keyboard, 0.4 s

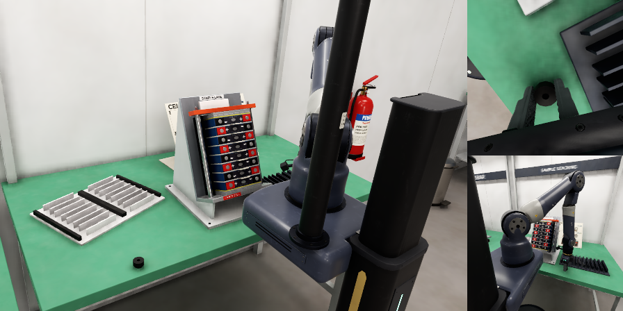R 306 686 1225, 0 100 0, -43 0 90, 27. Base. Camera 704, 3 40 92, 100 -8 0

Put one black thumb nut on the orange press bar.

> a4 r50 w4 k2 q4 x27
